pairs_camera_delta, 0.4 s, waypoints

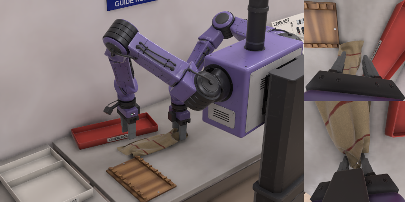R 115 140 1887, 2 89 46, -47 -40 79, 38. L -91 124 1774, 2 88 47, -47 -41 78, 50. Base. Camera 1815, -2 -89 -46

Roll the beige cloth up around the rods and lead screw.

R: position x=+22 y=-8 z=+14 rotation rx=-0.1 ry=-6.6 rz=-3.4 grip=-9 | L: position x=+30 y=+4 z=-9 rotation rx=-0.1 ry=-5.8 rz=-2.8 | base forward=+0 left=+0 turn_left=+0.0
